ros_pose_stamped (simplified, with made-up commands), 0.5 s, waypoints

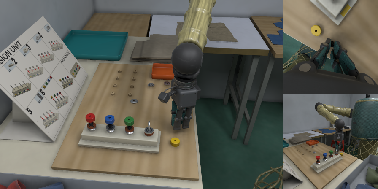R 553 203 851, 0 0 -100, 64 -77 0, 11. Base. Camera 374 843 1426, 36 -73 -58, -90 -44 0
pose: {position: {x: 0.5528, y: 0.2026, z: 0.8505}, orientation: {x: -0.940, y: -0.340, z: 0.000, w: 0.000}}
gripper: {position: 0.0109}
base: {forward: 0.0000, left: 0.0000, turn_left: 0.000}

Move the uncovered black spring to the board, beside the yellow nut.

pose: {position: {x: 0.5528, y: 0.2032, z: 0.8370}, orientation: {x: -0.940, y: -0.341, z: 0.000, w: 0.000}}
gripper: {position: 0.0241}
base: {forward: 0.0002, left: 0.0000, turn_left: 0.000}
